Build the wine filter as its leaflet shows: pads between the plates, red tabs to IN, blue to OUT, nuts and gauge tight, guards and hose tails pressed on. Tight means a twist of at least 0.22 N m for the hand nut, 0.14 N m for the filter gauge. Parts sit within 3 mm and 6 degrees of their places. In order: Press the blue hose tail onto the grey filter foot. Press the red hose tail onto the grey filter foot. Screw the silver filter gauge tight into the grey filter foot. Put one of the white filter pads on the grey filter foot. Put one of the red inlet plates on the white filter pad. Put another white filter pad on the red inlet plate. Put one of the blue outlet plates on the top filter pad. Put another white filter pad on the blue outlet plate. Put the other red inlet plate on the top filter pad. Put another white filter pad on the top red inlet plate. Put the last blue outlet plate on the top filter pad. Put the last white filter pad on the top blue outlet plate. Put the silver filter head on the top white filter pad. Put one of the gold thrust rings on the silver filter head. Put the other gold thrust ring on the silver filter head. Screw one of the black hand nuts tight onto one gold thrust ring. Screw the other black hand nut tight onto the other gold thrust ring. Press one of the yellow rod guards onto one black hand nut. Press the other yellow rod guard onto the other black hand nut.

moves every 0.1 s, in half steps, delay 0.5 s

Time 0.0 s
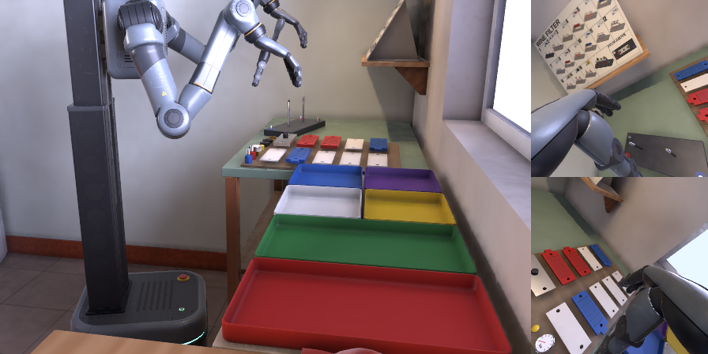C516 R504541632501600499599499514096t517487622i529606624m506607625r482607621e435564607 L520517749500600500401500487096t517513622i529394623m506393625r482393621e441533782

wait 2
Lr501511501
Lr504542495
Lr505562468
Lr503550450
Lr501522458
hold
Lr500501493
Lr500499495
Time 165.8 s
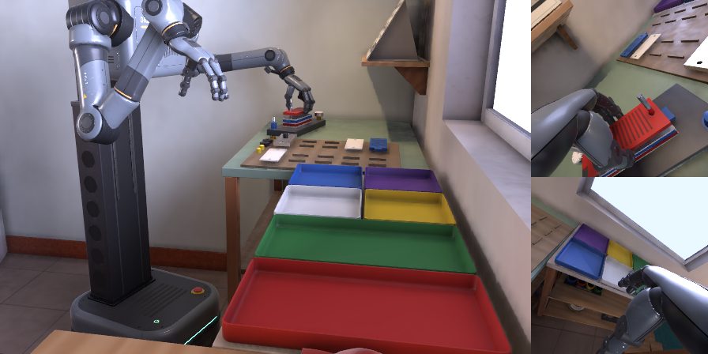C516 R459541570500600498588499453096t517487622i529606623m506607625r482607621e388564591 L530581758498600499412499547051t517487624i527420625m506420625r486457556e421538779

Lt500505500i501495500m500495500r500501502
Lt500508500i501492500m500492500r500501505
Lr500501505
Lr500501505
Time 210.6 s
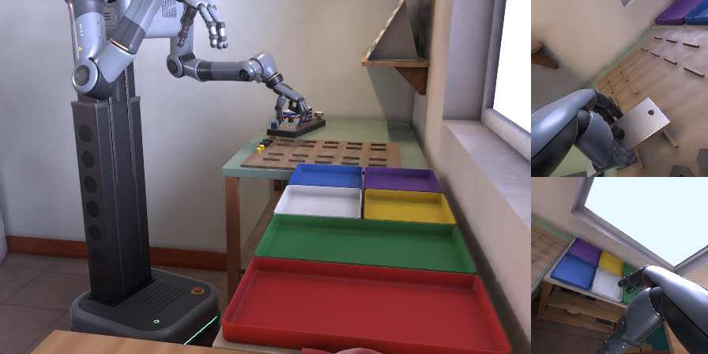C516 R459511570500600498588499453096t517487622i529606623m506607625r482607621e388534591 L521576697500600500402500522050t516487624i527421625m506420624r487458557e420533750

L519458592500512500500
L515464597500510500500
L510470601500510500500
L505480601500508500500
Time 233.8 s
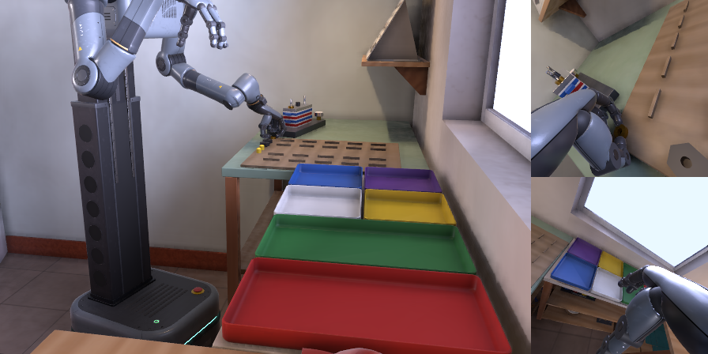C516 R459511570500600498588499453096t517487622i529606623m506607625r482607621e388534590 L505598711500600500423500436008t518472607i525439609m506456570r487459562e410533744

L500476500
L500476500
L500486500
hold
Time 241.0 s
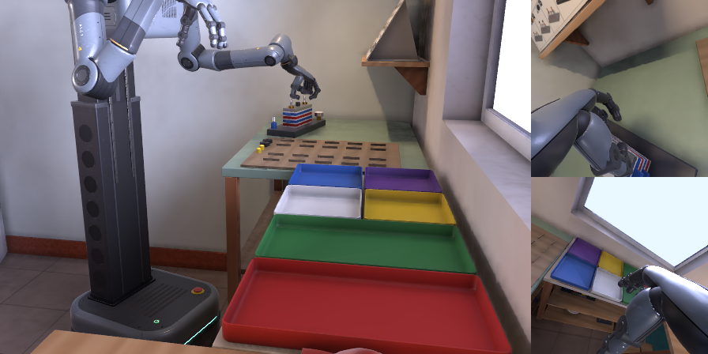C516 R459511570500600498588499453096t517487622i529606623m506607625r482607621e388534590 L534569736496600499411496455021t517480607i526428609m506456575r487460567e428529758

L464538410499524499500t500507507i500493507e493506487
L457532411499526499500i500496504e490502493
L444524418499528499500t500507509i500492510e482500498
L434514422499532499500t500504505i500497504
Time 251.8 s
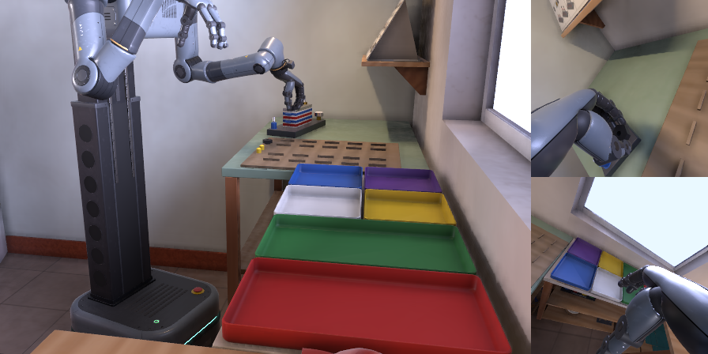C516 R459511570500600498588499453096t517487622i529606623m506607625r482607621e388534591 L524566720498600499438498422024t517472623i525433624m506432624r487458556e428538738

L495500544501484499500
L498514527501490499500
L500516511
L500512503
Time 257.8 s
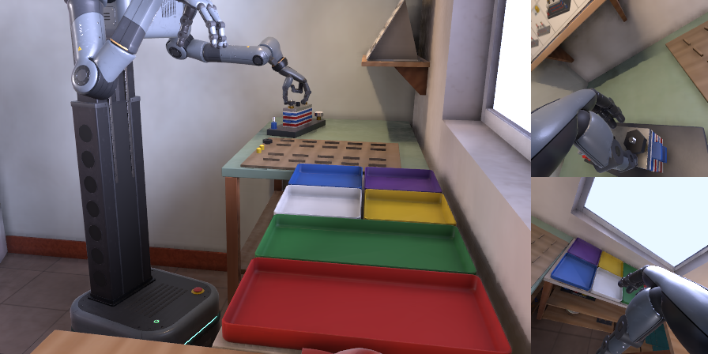C516 R459511571500600498589499454096t517487622i529606623m506607625r482607621e388534590 L530569751499600499401499483050t514491624i526424625m506424624r487460566e418519770

R496502493 L458504474t508508502
L450504506t506511503e456486506
R498498507 L454504530t503513502
L471504530t499511501
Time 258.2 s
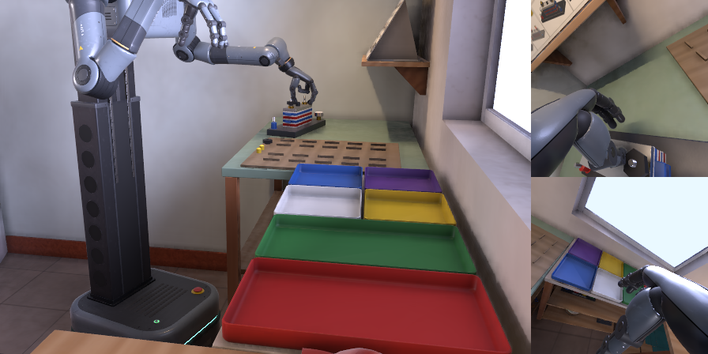C516 R460511571500600498589499454096t517487622i529606623m506607625r482607621e388534590 L534568745500600499401500484031t511471621i526424625m506424624r487460566e422521768

R504498504 L488504517t497508501
Lt496502500
Lt496498500
R497502497 L502500496
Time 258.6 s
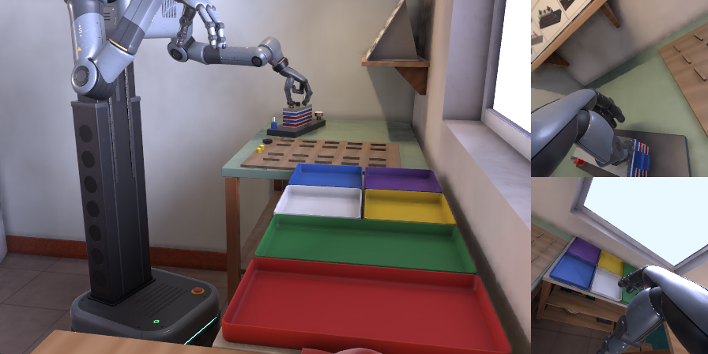C516 R459511570500600498588499453096t517487622i529606623m506607625r482607621e388534591 L526569743500600499401500483038t524479624i526424625m506424624r487460566e415519768

hold
L505500511
L516500529
L530498532t500499499
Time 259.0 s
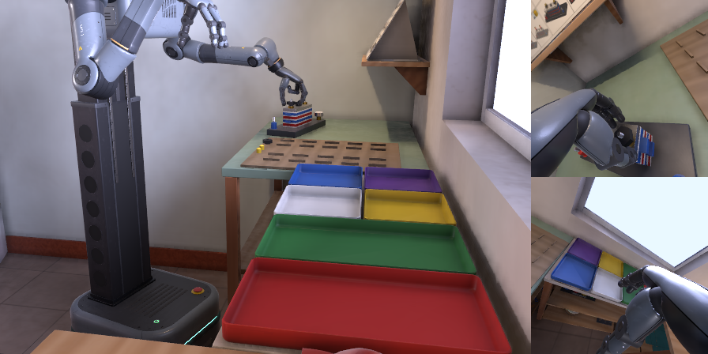C516 R460511570500600498589499453096t517487622i529606623m506607625r482607621e388534590 L524569745500600499401500483045t518485624i526424625m506424624r487460566e412518769

L540498522t499496499
L544500502t500493499
R503500500 L539500480t502490499
L524500458t505490500
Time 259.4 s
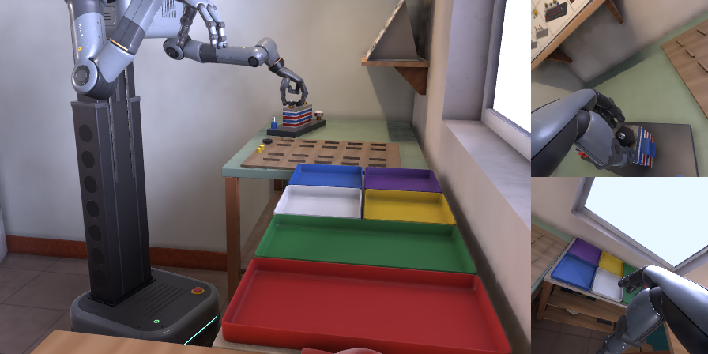C516 R459511570500600498589499454096t517487622i529606623m506607625r482607621e388534591 L526569747500600499401500483046t517486624i526424625m506424624r487460566e414518769

L504500446t507492500
R497502494 L480502450t508500501
L460504469t506507502
L453502497t503510502
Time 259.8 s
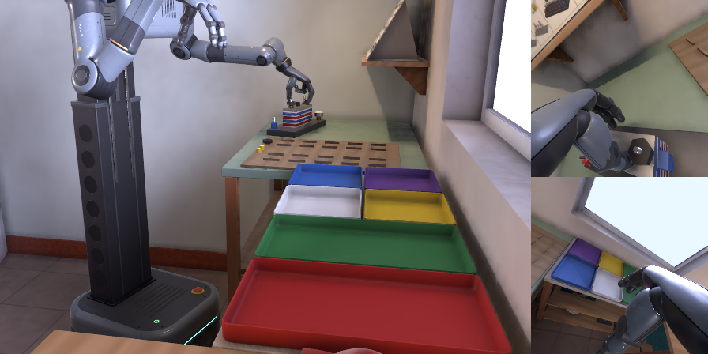C516 R459511571500600498589499454096t517487622i529606623m506607625r482607621e388534591 L533569750499600500401499483045t511485623i526424625m506424624r487460566e421519770

R498496504 L458502523t500511502
L476502539t498508501
R504500504 L496502548t496506500e490480518
L520500542t495501499e512486519
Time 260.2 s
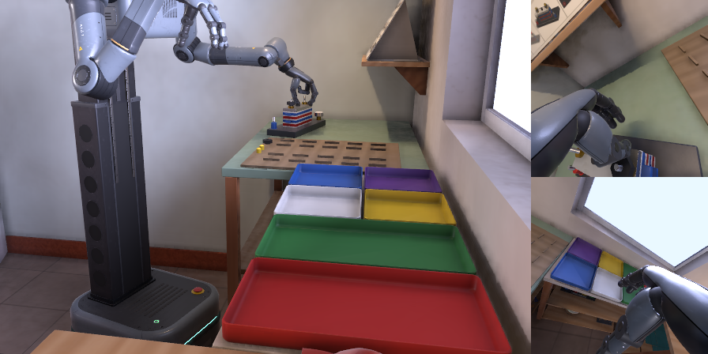C516 R459511570500600498588499453096t517487622i529606623m506607625r482607621e388534591 L532569741500600500401500483033t520473622i526424625m506424624r487460566e420521767

L538500525t495497499e532496511
R501500499 L545500501t496493499
L542498477t498490500
L526498461t502489500
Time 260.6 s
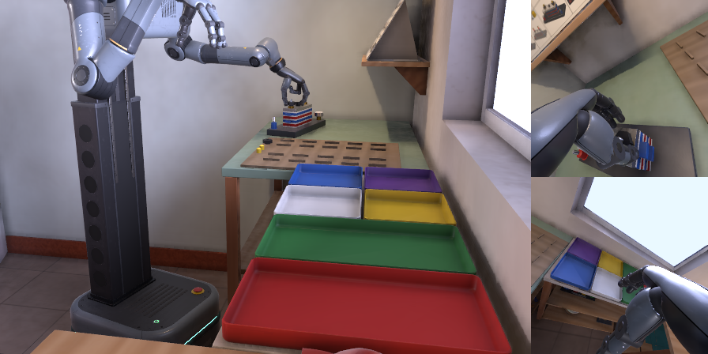C516 R459511570500600498588499453096t517487622i529606623m506607625r482607621e388534590 L526569747500600499401500483048t522488624i526424625m506424624r487460566e414518769

R499502496 L507496446t506490500
R497502494 L483498447t508496501
L463502464t507505501
L453504495t506509502
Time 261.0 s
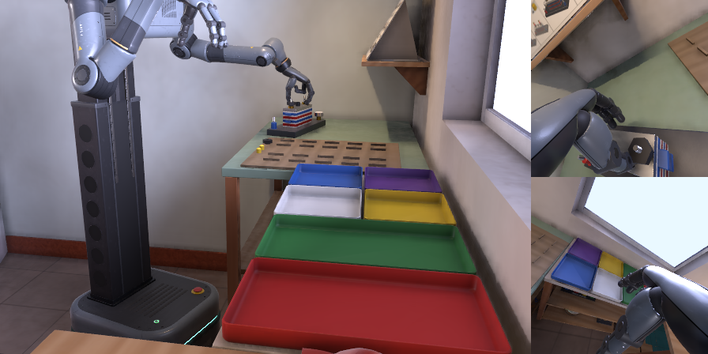C516 R460511571500600498589499454096t517487622i529606623m506607625r482607621e388534591 L533570750499600500401499483048t510489623i526424625m506424624r487460566e421519770

R498498504 L457504524t503511502
L475504543t500511501
R503498506 L496506551t496510501
L519506546t496504500
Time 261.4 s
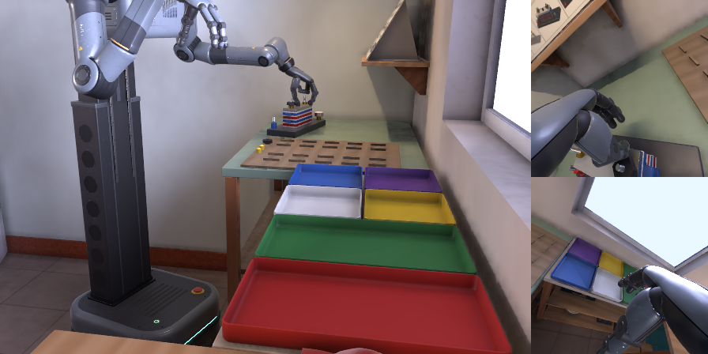C516 R460511570500600498588499453096t517487622i529606623m506607625r482607621e388534591 L532569741500600500401500484031t517472622i526424625m506424624r487460566e421521768

L535504528t495497500
L544500502t494493499
R501500499 L542500477t495489499
L526498461t499487500
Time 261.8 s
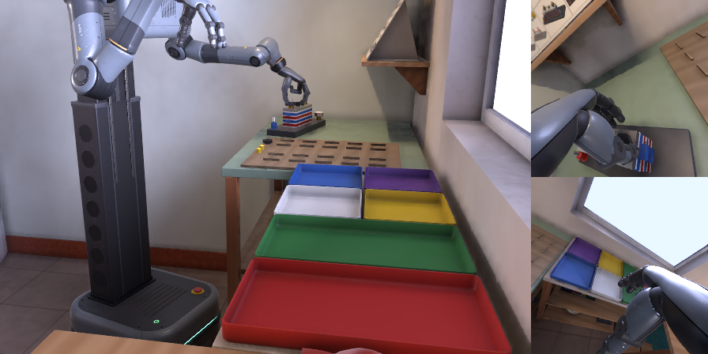C516 R459511570501600498588499453096t517487622i529606623m506607625r482607621e388534591 L526569747500600499401500483049t524489624i526424625m506424624r487460566e415518769

R499502496 L507498449t505486500e513512490
R499502493 L486498447t509488500
R497502491 L467500454t513493501
L454504475t513505503
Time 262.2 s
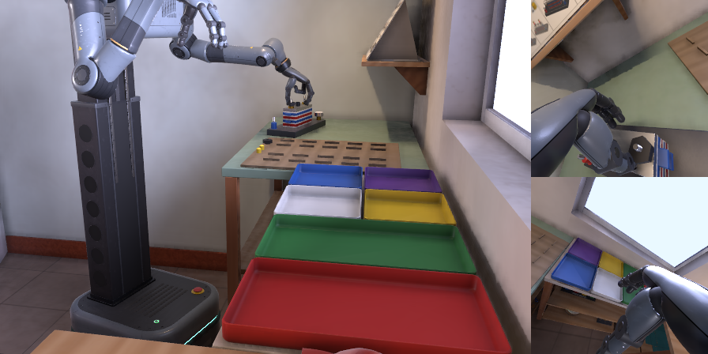C516 R460511571500600498589499454096t517487622i529606623m506607625r482607621e388534591 L533570750499600500401499483051t510492623i526424625m506424624r487460566e421519770

L448508506t509516505
R497498503 L456510523t508524505
R500496508 L468508522t503533507
R500496508 L474508516t498540507
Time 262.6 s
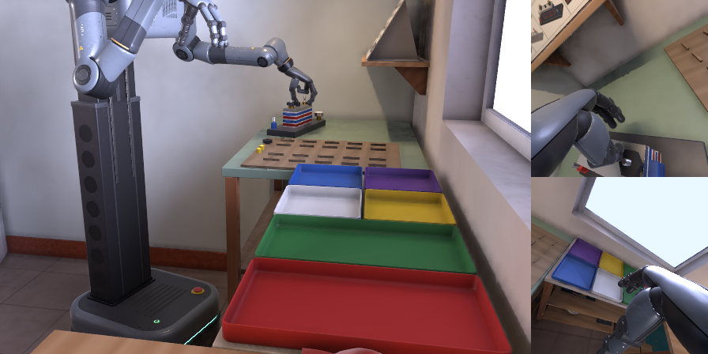C516 R460511571500600498589499454096t517487622i529606623m506607625r482607621e388534590 L532569743500600500401500484023t510464619i526424625m506424624r487460566e420520769

R498498504 L478508512t492544505
Lt488543502
Lt486531498
L500502503t494495500
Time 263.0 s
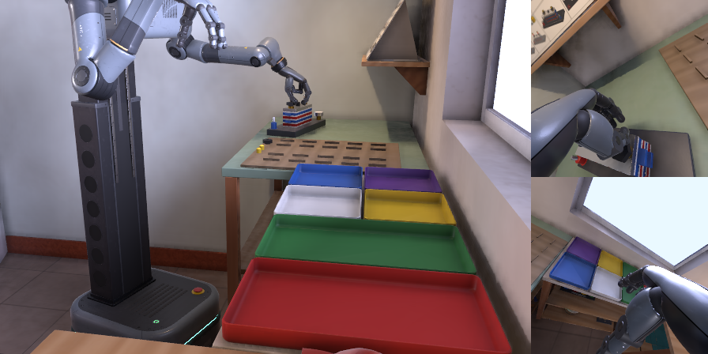C516 R459511570500600498588499453096t517487622i529606623m506607625r482607621e388534590 L527568743501600499401501484017t528457618i526424625m506424624r487460566e414518769

R499500499 L504502496t498482501
L506500492t500480501
R496502496
R496500498 L500498497
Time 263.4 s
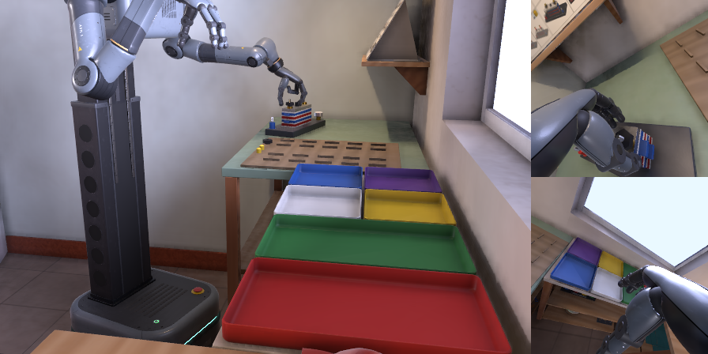C516 R460511571500600498589499454096t517487622i529606623m506607625r482607621e389534590 L523569746500600499402500483063t519503623i526424625m506424624r487460566e412518769

L500500500t501496500
L497500500500506500500t501495500
L489498500500518500500
R501500499 L483496500500534500500t501495499
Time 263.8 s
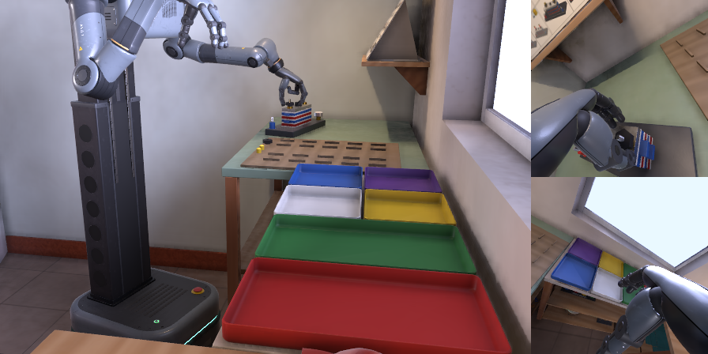C516 R460511570500600498589499454096t517487622i529606623m506607625r482607621e388534591 L524570745500600499401500483046t516486624i526424625m506424624r487460566e413518769

L487498501500550500500
R501500501 L494500503500560500500t500496500i500504500m500504500
L500500503500562500500t500492500i499509500m500509500
L501500501500556500500t500490500i499512500m500512500e550402558
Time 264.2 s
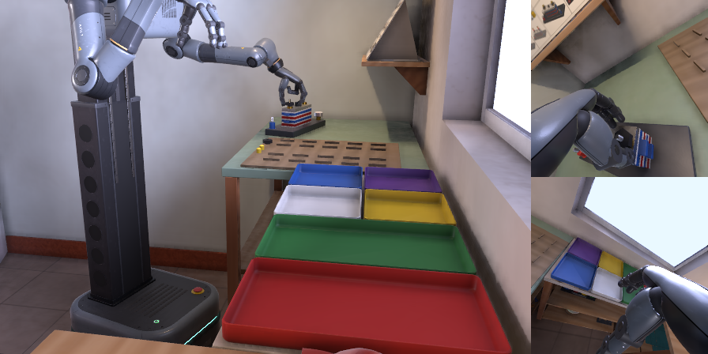C516 R459511570500600498589499453096t517487622i529606623m506607625r482607621e388534591 L523569745500600499401500489042t517483624i526424625m506424624r487460566e412516771

L500500500499532501500t500490500i499511500m500511500
Lt500495499i500501499m500500499
Lt500485495i500504497m500502497r500500498
Lt501475491i499509496m500507495r500500497
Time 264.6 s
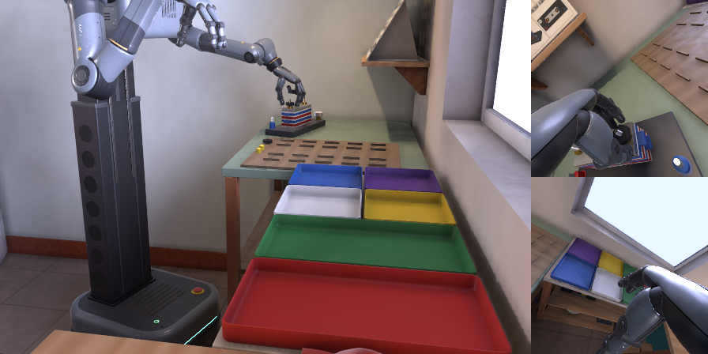C516 R459511571500600498588499453096t517487622i529606623m506607625r482607621e388534590 L521569745500600500406500535029t517476623i526431625m506430625r487460566e415500783

Lt501477492i499511497m500509496r500500497
L503498500t501477493i499514497m500512496r500500497
Lr500500497
L503498500501510499500r500500497
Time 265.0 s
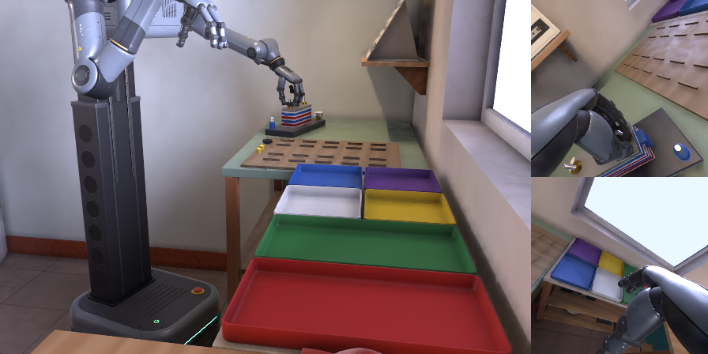C516 R459511570500600498588499453096t517487622i529606623m506607625r482607621e388534591 L520569745499600500410499543025t518473623i525431624m506432624r487460565e420492787

L501500501500534500500t501476492r500500497
L501500501500554500500e574410526
L503502503500564500500t500476492r500499498e568438513
L503500503500568500500e540500498
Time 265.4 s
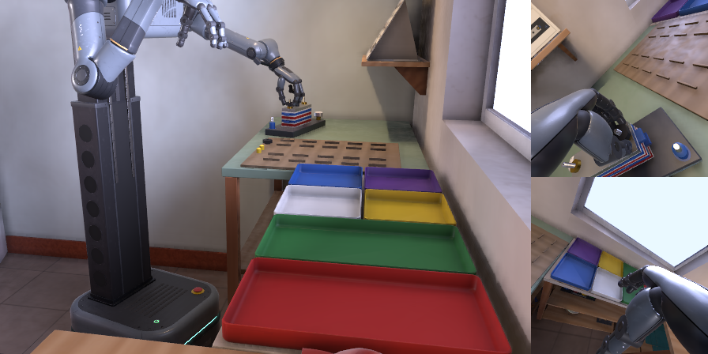C516 R459511570500600498589499453096t517487622i529606623m506607625r482607621e388534591 L520569744499600500410499543024t518473623i525432625m506432624r487460562e420492787

L501500501500574500500
L501500499499582501500t498476492m500509497r500499499
L501500499499590501500
L501500499500594500500
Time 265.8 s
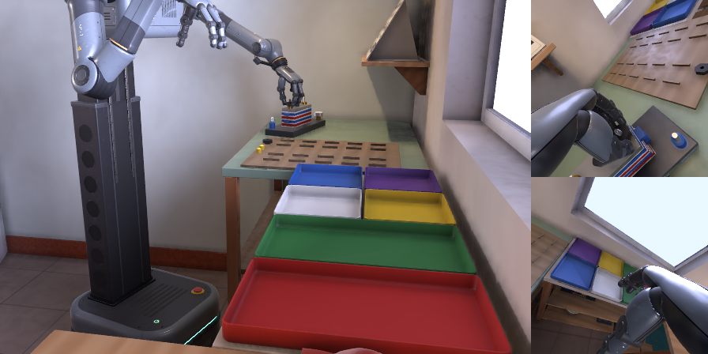C516 R459511570500600498589499453096t517487622i529606623m506607625r482607621e388534591 L520569745500600500429499570024t520473623i525432625m506433624r487460559e431479791

L501500499501596501500t497476492r500499499
L499500499500596503500
L496500498501596501500
L496500501501596501500e570506469
